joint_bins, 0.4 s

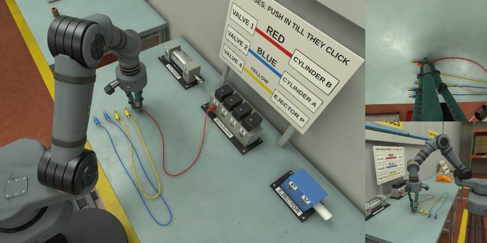R joints 16 -56 32 104 -13 51 -22, 493 193 16, 0 0 -100, 74 -67 0, 17. Torso joints 715. Base. Camera 282 -383 787, 34 45 -83, 82 -56 3

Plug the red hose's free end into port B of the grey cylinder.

126 131 120 125 124 141 123 17 128 128 128 128
